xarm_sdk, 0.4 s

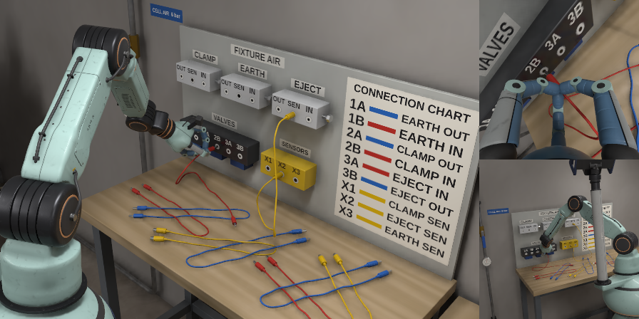R 622 243 135, 75 -23 -62, -67 -23 -71, 1, tips 0 -7 131, 7 4 132, -10 4 132. Base. Camera -397 -860 880, 64 61 -46, 69 -72 0
arm.set_servo_cartesian([621.8, 243.4, 135.1, -131.4, -19.2, -91.2])
arm.set_gripper_position(8)
arm.move_thumb(0.0, -7.3, 130.6)
arm.move_index(7.0, 3.5, 132.2)
arm.move_middle(-10.2, 4.0, 131.8)
base.move(0.0, 0.0, 0.0)

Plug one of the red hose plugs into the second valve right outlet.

arm.set_servo_cartesian([625.6, 244.8, 133.0, -131.4, -19.1, -91.3])
arm.set_gripper_position(0)
arm.move_thumb(0.0, -4.1, 128.1)
arm.move_index(-2.1, -1.5, 125.1)
arm.move_middle(-1.3, 0.8, 125.8)
